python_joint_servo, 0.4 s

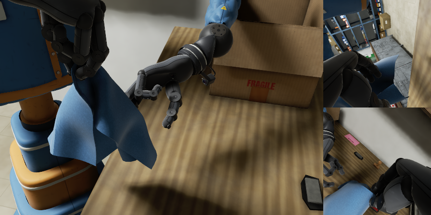R joints 97 20 -76 92 -100 71 -156, 513 24 342, 0 -1 -100, 64 77 0, 0, tips 16 36 124, 24 51 125, 6 51 124, -14 42 56. L joints 86 60 -112 105 -3 32 -7, 479 146 167, 69 -62 -38, 67 74 0, 47, tips 17 -15 124, 26 -79 125, 6 -79 124, -13 -40 67. Torso joints 459. Camera 878 -73 560, -67 41 -63, 52 85 0
right.servo_j([1.696, 0.347, -1.332, 1.614, -1.742, 1.245, -2.719])
right.gripper.move(0.000)
right.move_thumb(0.016, 0.036, 0.124)
right.move_index(0.024, 0.051, 0.125)
right.move_middle(0.006, 0.051, 0.124)
right.move_ring(-0.014, 0.042, 0.056)
left.servo_j([1.495, 1.048, -1.954, 1.830, -0.049, 0.553, -0.124])
left.gripper.move(0.047)
left.move_thumb(0.017, -0.015, 0.124)
left.move_index(0.026, -0.079, 0.125)
left.move_middle(0.006, -0.079, 0.124)
left.move_ring(-0.013, -0.040, 0.067)
torso.move(0.459)

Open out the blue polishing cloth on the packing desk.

right.servo_j([1.696, 0.346, -1.332, 1.613, -1.741, 1.245, -2.719])
right.move_thumb(0.021, 0.069, 0.109)
right.move_index(0.023, 0.034, 0.118)
right.move_middle(0.006, 0.037, 0.116)
right.move_ring(-0.013, 0.042, 0.057)
left.servo_j([1.455, 0.964, -1.924, 1.751, -0.030, 0.545, -0.136])
left.move_thumb(0.016, -0.015, 0.124)
left.move_middle(0.006, -0.079, 0.125)
